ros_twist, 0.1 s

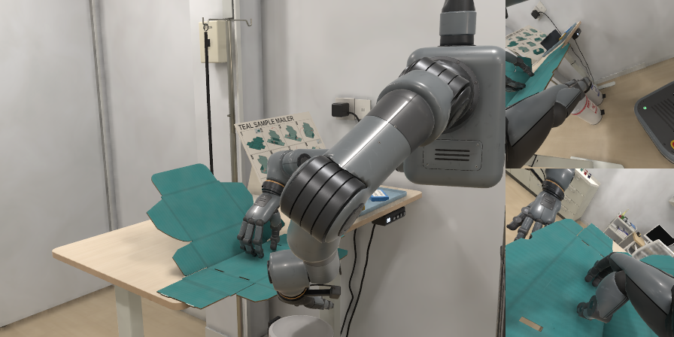R 480 -91 904, -1 -1 -100, 36 93 -1, 42, tips 17 16 123, 26 74 125, 6 76 124, -15 78 121. L 316 106 797, 0 -3 -100, -13 99 -3, 28, tips 58 -103 74, 33 -143 96, 6 -153 102, -22 -144 97. Base. Camera 13 1154 1392, 36 -91 -21, -93 -36 -3

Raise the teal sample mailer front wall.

right_twist: {linear: {x: 0.000, y: 0.000, z: 0.000}, angular: {x: 0.00, y: 0.00, z: 0.00}}
right_gripper: {position: 0.050}
right_thumb: {thumb_x: 0.000, thumb_y: 0.000, thumb_z: 0.000}
right_index: {index_x: 0.000, index_y: 0.013, index_z: 0.002}
right_middle: {middle_x: 0.000, middle_y: 0.011, middle_z: -0.005}
right_ring: {ring_x: 0.000, ring_y: 0.000, ring_z: 0.000}
left_twist: {linear: {x: 0.000, y: 0.000, z: 0.000}, angular: {x: 0.00, y: 0.00, z: 0.00}}
left_gripper: {position: 0.027}
left_thumb: {thumb_x: 0.000, thumb_y: 0.000, thumb_z: 0.000}
left_index: {index_x: 0.000, index_y: 0.000, index_z: 0.000}
left_middle: {middle_x: 0.000, middle_y: 0.000, middle_z: 0.000}
left_ring: {ring_x: 0.000, ring_y: 0.000, ring_z: 0.000}
cmd_vel: {linear: {x: 0.000, y: 0.000}, angular: {z: 0.00}}
